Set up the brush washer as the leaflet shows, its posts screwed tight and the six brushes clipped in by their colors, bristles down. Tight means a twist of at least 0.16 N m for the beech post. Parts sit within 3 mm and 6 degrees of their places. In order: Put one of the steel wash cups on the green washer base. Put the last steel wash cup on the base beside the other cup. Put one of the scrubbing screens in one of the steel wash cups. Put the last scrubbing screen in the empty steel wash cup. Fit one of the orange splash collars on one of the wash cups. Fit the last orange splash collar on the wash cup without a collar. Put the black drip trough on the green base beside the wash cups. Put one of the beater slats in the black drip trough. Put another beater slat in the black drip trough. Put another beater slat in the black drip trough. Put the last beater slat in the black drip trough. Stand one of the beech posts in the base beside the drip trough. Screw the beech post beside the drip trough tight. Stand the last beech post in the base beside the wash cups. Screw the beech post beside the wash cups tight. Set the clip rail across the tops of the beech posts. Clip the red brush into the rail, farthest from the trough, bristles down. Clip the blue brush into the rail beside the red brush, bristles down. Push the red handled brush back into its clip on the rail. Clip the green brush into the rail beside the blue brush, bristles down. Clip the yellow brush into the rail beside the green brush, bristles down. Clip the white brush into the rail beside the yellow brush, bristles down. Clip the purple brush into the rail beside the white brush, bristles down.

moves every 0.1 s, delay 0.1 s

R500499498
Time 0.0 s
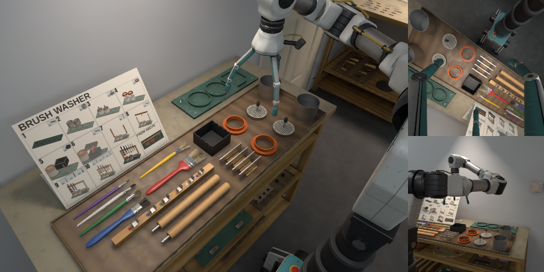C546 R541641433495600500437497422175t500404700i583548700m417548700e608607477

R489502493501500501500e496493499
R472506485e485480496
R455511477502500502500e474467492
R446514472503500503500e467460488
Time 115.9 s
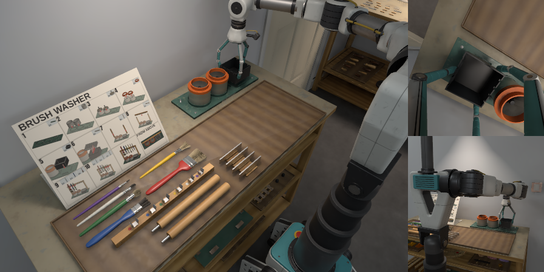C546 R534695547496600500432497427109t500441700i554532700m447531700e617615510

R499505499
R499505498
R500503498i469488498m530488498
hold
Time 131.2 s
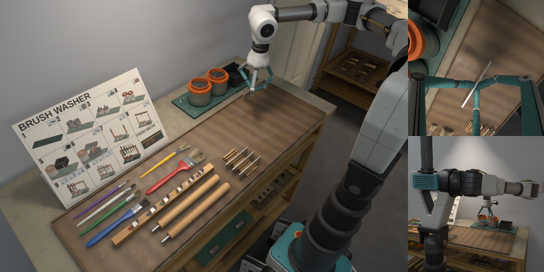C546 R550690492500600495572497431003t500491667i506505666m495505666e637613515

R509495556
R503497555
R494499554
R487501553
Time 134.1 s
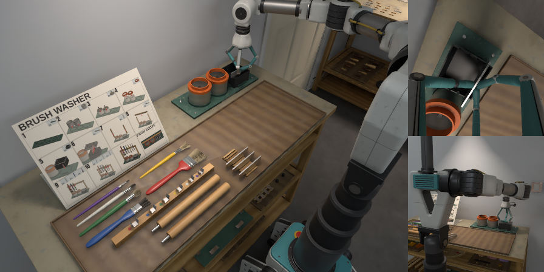C546 R541699538504600492572491431003t500490668i506504666m494504666e623616512

R501499498498500498500
R501499498496501497500i500498499
R501499497494501496500
R501499497495501496500
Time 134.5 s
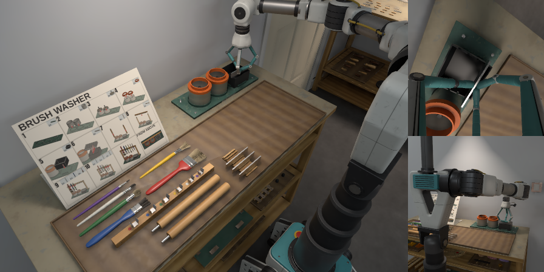C546 R541699538506599489571488431003t500490668i506504666m494504666e621616511

R500500497496500497500
R500501498
hold
hold
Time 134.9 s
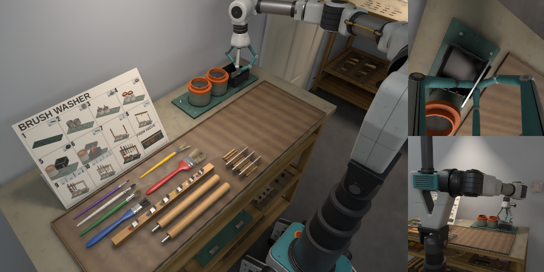C546 R541700537509598485571483431003t500490668i506504666m495504666e617616510

hold
hold
R500498498502500500500
R500499498503500500500
R500500498504500500500
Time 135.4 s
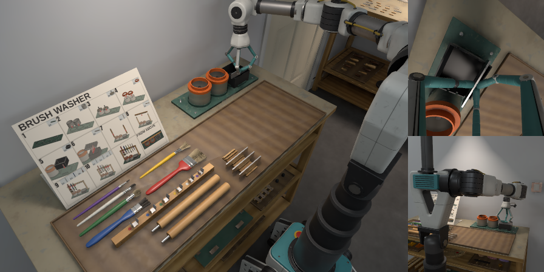C546 R541700537509598485571483431003t500490668i506504666m495504666e617617510

R500501498504500500500
R500503498
R500503499
R500504499501500500500i499498499
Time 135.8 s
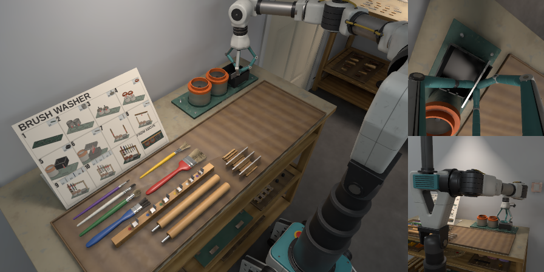C546 R541701538509599489571486431003t500490668i506504666m495504666e618616510

R500497499t500503498i498498499
R500495498
hold
R500497498
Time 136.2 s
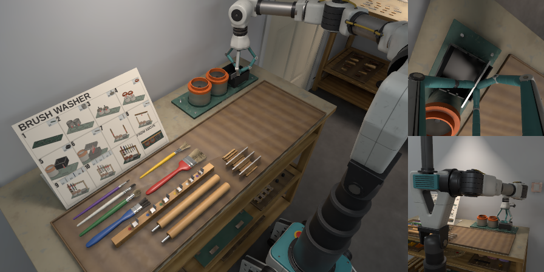C546 R541701538509599490571486431003t500491667i506504666m495504666e618616510

hold
hold
Ri499499499
Rt500500499i502500500m498500500
Rt500496500i505502501m495502501
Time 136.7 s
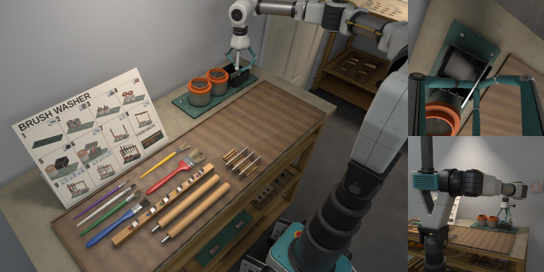C546 R541701538509599490571486431003t500491667i506504666m494504666e618616510

Rt500495500i507503501m493503501
Rt500495500m494503501
Rt500498500
hold
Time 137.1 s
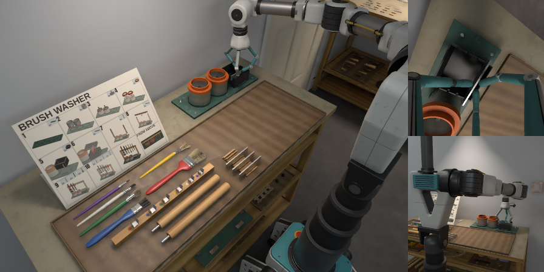C546 R541701538509599490571486431016t500485667i513507667m488507667e618616510

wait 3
R500491498
R500483498
R500472497
R503466495500501500500
R508466489501505500500
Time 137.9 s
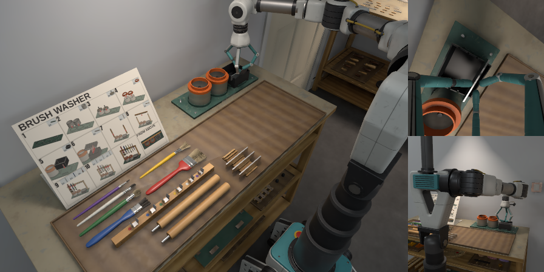C546 R541697538509599490571486431017t500485667i513507667m487508668e619615511

R515470481501510501500
R522481470502516501500
R526490463502520502500
R528496459502522502500
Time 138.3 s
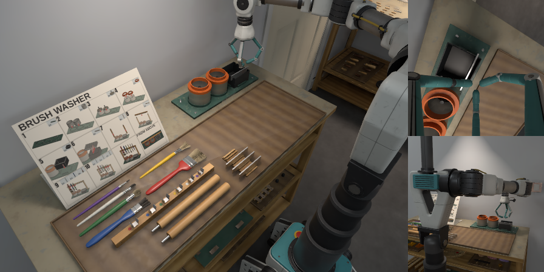C546 R545688533507599490565488425017t500485667i513507667m487508668e626611513

R529498458502522502500
R529498458502522502500
R528499458502522501500
R528498457502522502500
